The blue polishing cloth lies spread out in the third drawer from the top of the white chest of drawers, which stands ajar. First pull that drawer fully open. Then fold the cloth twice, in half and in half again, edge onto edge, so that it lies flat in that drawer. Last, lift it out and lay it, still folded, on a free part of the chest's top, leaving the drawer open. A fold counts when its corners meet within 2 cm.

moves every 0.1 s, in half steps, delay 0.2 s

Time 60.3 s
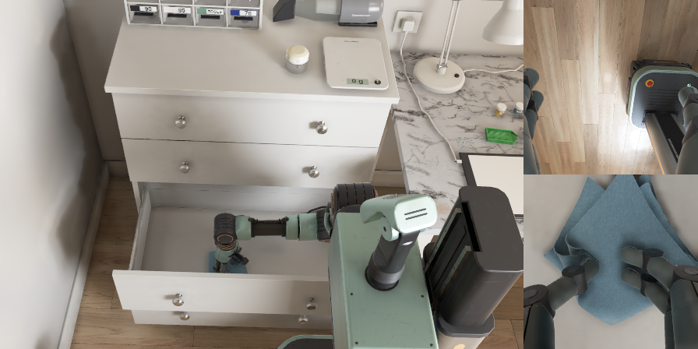C550 R496913489504600505440506421025t500478645i512520646m488520646e572845485 L483789301500600500502500600126t500575645i512426647m488426647e558707286

R506502506497500501500t500489500i500514500m500515500
R506502506t500490500i500514500m500514500
R508502507t500492500i500514500m500514500
R508502507497500501500t500493500i500514499m500514499
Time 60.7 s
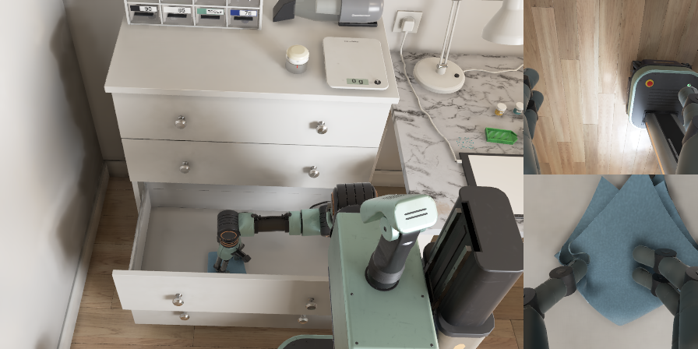C550 R497913491502600503439504421049t500466645i512532646m488532646e574843488 L483789301500600500502500600126t500575645i512426647m488426647e558707286

R508502507i500511500m500511500
R508502507t500496500i500511499m500511499
R506502506t500499500i500507500m500507500
R506502506t500502500i500505500m500506500
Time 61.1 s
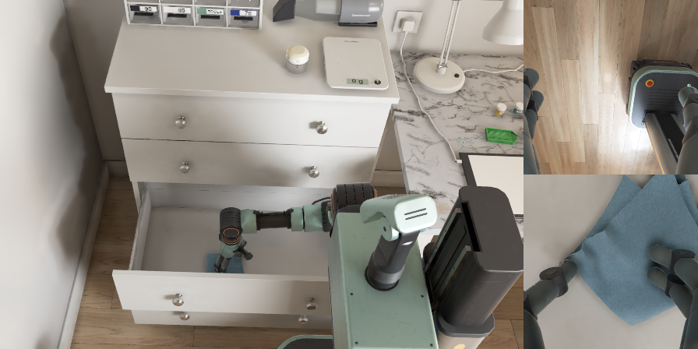C550 R498913492501600502439502421071t500458645i512546646m488546646e576842491 L483789301500600500502500600126t500575645i512426647m488426647e558707286

R508500507t500501501i500500501m500500501
R508500509t500496500
R508500509t500492500i500497501m500497501
R508502507t500492500i500498501m500498501
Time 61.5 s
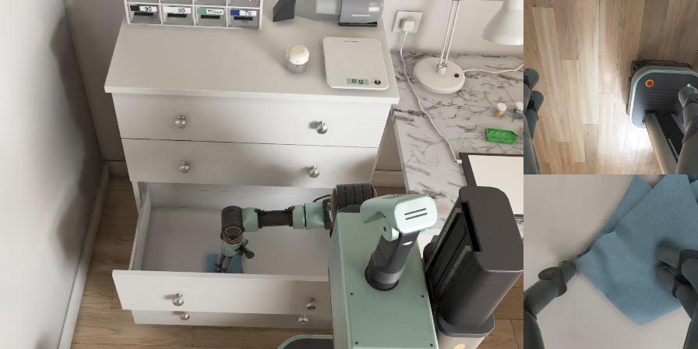C550 R499913493501600502439502421076t500458645i512552645m488551645e576841492 L483789301500600500502500600126t500575645i512426647m488426647e558707286

R507502504t500494500i500499501m500500501
hold
Ri500499501
R504500501t500496500i500502501m500502501
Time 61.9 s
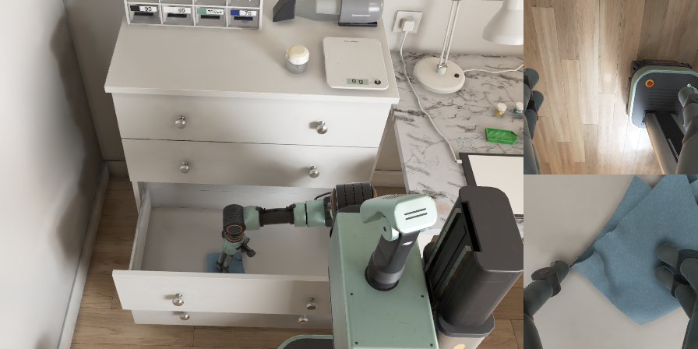C550 R500913494501600502439502421084t500450645i512551646m488551646e577840493 L483789301500600500502500600126t500575645i512426647m488426647e558707286

R504494501t500494500i500504500m500505500
R502486501t500495500i500505500m500505500
R497470495
R492456491i500501500m500501500
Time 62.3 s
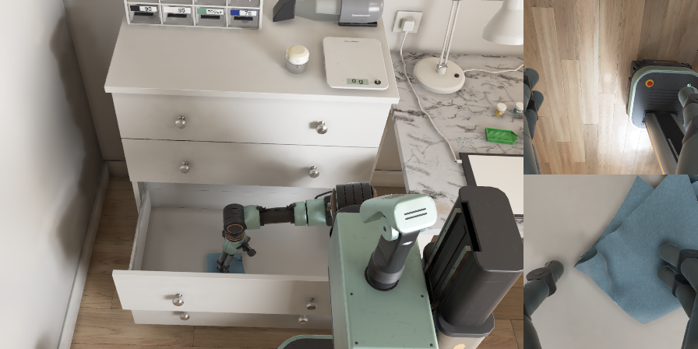C550 R500912495501600502439502421093t500445645i512554647m488554647e577840494 L483789301500600500502500600126t500575645i512426647m488426647e558707286

R491450489
R492452487m500499500
R493460489
R494470492
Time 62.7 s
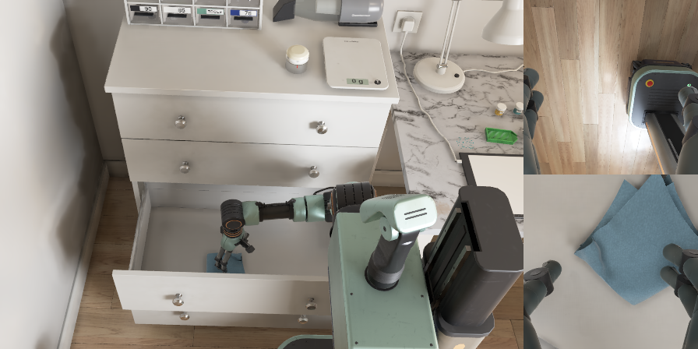C550 R498903493502600502439503421096t500443645i512556647m488556647e577838496 L483789301500600500502500600126t500575645i512426647m488426647e558707286

R497484495
hold
hold
R498498499500506500500t500504500i500497500m500496500
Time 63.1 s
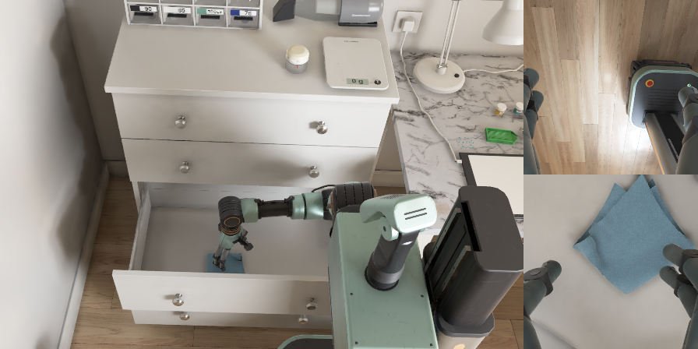C550 R497898491502600502439503421096t500443645i512556647m488556647e575837497 L483789301500600500502500600126t500575645i512426647m488426647e558707286

R497498497500514500500t500505500i500490500m500490500
R496496494499522502500m500495500
R494496492499528502500i500496500m500495500
R495496490499530502500t500502500i500497500m500497500
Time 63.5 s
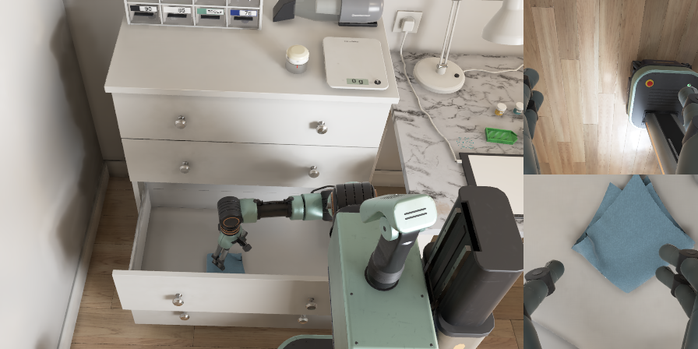C550 R497898491502600502434503425086t500447645i512550647m488550647e575838497 L483789301500600500502500600126t500575645i512426647m488426647e558707286

R495496490500532500500t500502500
R495496490500532500500t500504500
R495496490499532502500t500501500m500499500
R493494489499534502500t500507500i500494500m500494500
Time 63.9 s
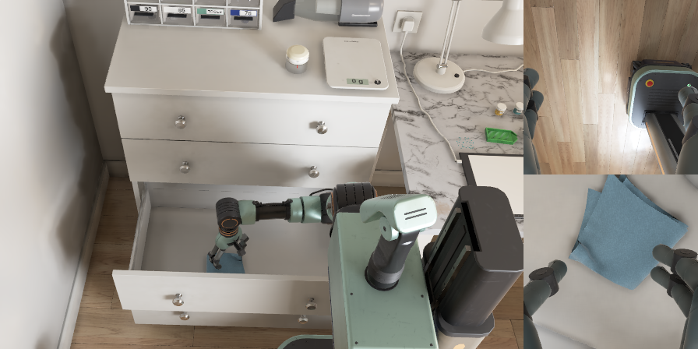C550 R495897488502600501416502445080t500450645i512546647m488547647e573840494 L483789301500600500502500600126t500575645i512426647m488426647e558707286

R493494489499534502500t500502500i500498500m500498500
R493494489499534502500t500507500i500495500m500495500
R495496490499532502500t500499500i500503500m500503500
R495496490500532500500m500503500
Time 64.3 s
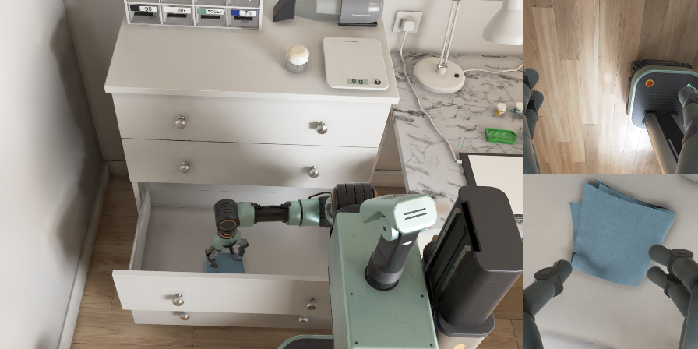C550 R494897486501600501406501465073t500454645i512543647m488543647e573841493 L483789301500600500502500600126t500575645i512426647m488426647e558707286

R494496492500528500500
R496496494499520502500
R499496496499514502500
R501498498
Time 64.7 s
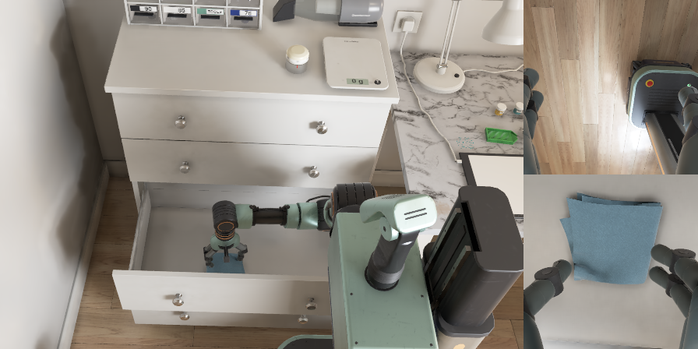C550 R492896484500600501401500487075t500453645i512545647m488546647e571842491 L483789301500600500502500600126t500575645i512426647m488426647e558707286

hold
hold
hold
R503500497496496499500t500509500i500492500m500492500
R508504496492490499500t500512500i500488500m500488500
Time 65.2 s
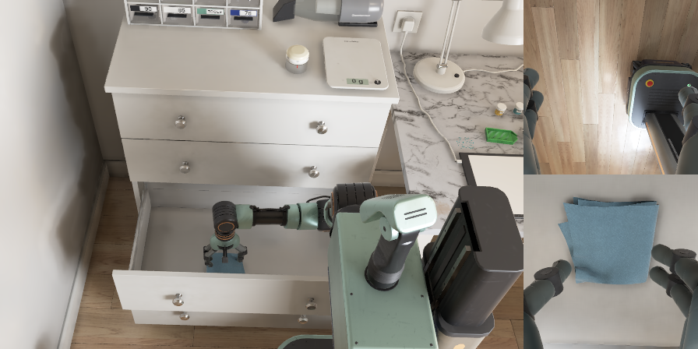C550 R492896484500600500400500491076t500453645i512546647m488546647e571842490 L483789301500600500502500600126t500575645i512426647m488426647e558707286

R510510495485484499500t500512500i500488500m500488500
R513512492482478498500t500503500i500498500m500498500
R516514491480474497500t500505499i500496499m500496499
R518516491480474497500t500503500i500496500m500496500
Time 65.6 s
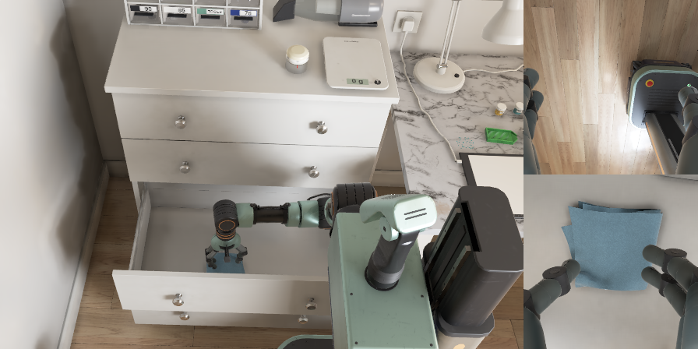C550 R493897483501600494401500484055t500464646i512536647m488536647e572841492 L483789301500600500502500600126t500575645i512426647m488426647e558707286

R518516491480474497500t500505500i500495500m500495500
R517514489478474497500t500501500i500499500m500499500
R517514489478474497500t500509498i500494499m500494499
R516516491478474497500t500501500i500498500m500498500
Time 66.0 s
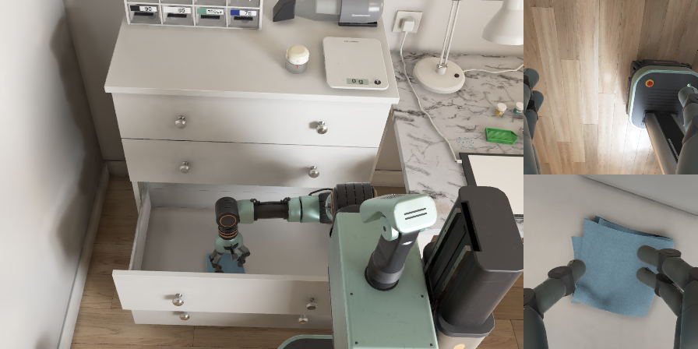C550 R497901480506597478407498463046t500469645i512531647m488531647e573839496 L483789301500600500502500600126t500575645i512426647m488426647e558707286

R516516491480474497500t500505499i500496499m500496499
R514516490480474497500t500497501i500501500m500501500
R511514491482476498500
R509512492484480497500m500501501
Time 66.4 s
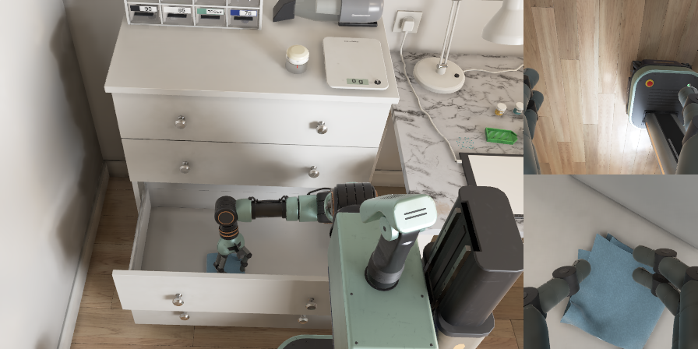C550 R501904478513593466415493448039t500472645i512528646m488528646e571839495 L483789301500600500502500600126t500575645i512426647m488426647e558707286

R508512494490488499500
R506514496496494501500
R505516497
R503518499
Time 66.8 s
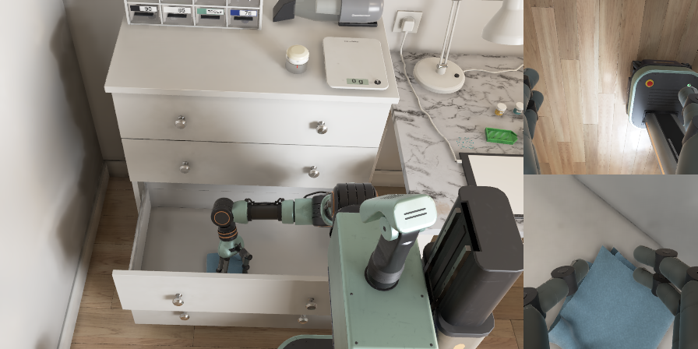C550 R503908476521588458423488437042t500470645i512529646m488529647e568841493 L483789301500600500502500600126t500575645i512426647m488426647e558707286

R502520501
R500518500500500500500
R500510500
hold
